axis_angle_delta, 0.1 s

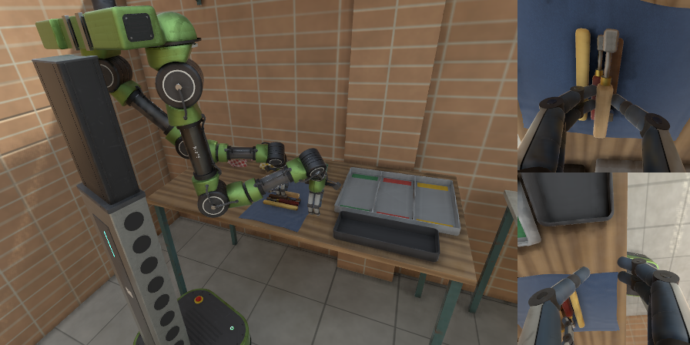R 427 -441 112, 0 0 -100, -96 -28 0, 39, tips 0 -29 146, 12 28 146, -12 27 146. L 514 -213 57, 0 0 -100, 96 28 0, 17, tips 0 17 145, 12 -17 146, -12 -17 146. Base. Camera -375 -928 771, 63 62 -47, 66 -74 -8

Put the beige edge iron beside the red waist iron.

right position: 0.0 0.0 0.0; gripper: 3.9; thumb: 0.0 0.0 0.0; index: 0.0 0.0 0.0; middle: 0.0 0.0 0.0
left position: 0.1 0.0 -1.1; rotation: -0.74 -0.68 0.02 0.4; gripper: 0.2; thumb: 0.0 -1.3 -0.5; index: 0.0 1.3 -0.5; middle: 0.0 1.3 -0.5
